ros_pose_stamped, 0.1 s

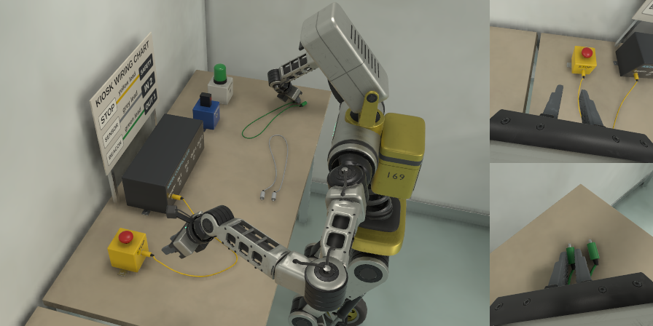R 320 -646 16, -32 -56 -77, -87 50 0, 13. L 461 378 214, 66 -12 -75, -18 -98 0, 30. Base. Camera 58 1185 1268, 19 -73 -66, -97 -26 1
right_pose: {position: {x: 0.3204, y: -0.6462, z: 0.0162}, orientation: {x: 0.471, y: -0.813, z: 0.172, w: 0.296}}
right_gripper: {position: 0.0132}
left_pose: {position: {x: 0.4613, y: 0.3781, z: 0.2138}, orientation: {x: 0.930, y: -0.085, z: 0.356, w: 0.033}}
left_gripper: {position: 0.0305}
base: {forward: 0.0000, left: 0.0000, turn_left: 0.000}

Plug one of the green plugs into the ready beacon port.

right_pose: {position: {x: 0.3231, y: -0.6453, z: 0.0322}, orientation: {x: 0.480, y: -0.808, z: 0.175, w: 0.294}}
right_gripper: {position: 0.0000}
left_pose: {position: {x: 0.4612, y: 0.3781, z: 0.2138}, orientation: {x: 0.930, y: -0.085, z: 0.356, w: 0.033}}
